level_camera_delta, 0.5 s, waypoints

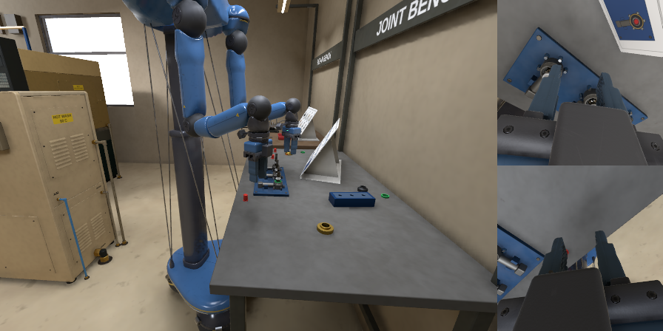R 32 276 720, 0 100 0, -63 0 -78, 38. L 213 296 1141, 0 100 -1, 45 -1 -89, 46. Base. Camera 424, 0 31 95, 100 0 0

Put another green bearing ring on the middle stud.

R500500500 L571529679501447499500 B500500500
